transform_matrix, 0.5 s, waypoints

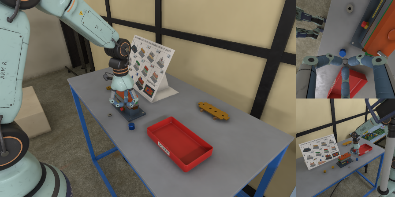R 391 159 112, 1 -1 -100, 100 2 1, 16, tips 0 -16 132, 13 7 132, -15 8 131. Base. Camera 185 -496 568, 37 76 -53, 89 -46 -4
matrix: -0.021 1.000 0.011 0.391 1.000 0.021 -0.009 0.159 -0.009 0.011 -1.000 0.112; gripper: 0.016; thumb: 0.000 -0.016 0.132; index: 0.013 0.007 0.132; middle: -0.015 0.008 0.131
base: 0.000 0.000 0.000

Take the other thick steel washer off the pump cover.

matrix: -0.030 1.000 0.002 0.349 1.000 0.030 -0.001 0.116 -0.001 0.002 -1.000 0.020; gripper: 0.001; thumb: 0.000 -0.010 0.129; index: 0.006 0.003 0.127; middle: -0.009 0.003 0.126
